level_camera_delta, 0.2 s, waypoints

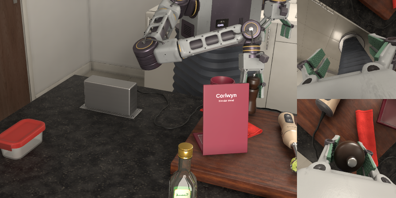R 392 636 1466, 4 93 -37, -99 -1 -13, 47. L 506 490 1686, 0 100 0, -92 0 -39, 112. Camera 761, 1 41 91, 100 -2 0

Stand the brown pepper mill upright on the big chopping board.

R501500500500500500490 L500500500500500500500
